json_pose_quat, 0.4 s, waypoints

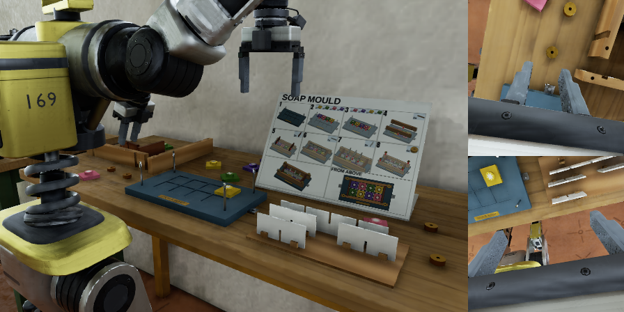R 321 -243 1154, 0 0 -100, 0 -100 0, 110. L 323 233 978, -2 39 -92, 100 7 0, 36. Base. Camera -330 -619 1233, 78 56 -29, 58 -81 0
{"right": {"position": [0.321, -0.243, 1.154], "rotation": [0.000, 1.000, 0.000, -0.001], "gripper": 0.110}, "left": {"position": [0.323, 0.233, 0.978], "rotation": [0.143, -0.670, -0.716, -0.135], "gripper": 0.036}, "base": [0.000, 0.000, 0.000]}

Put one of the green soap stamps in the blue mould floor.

{"right": {"position": [0.321, -0.244, 1.154], "rotation": [0.000, 1.000, 0.000, 0.000]}, "left": {"position": [0.324, 0.233, 0.978], "rotation": [0.144, -0.669, -0.716, -0.135]}, "base": [0.000, 0.000, 0.151]}
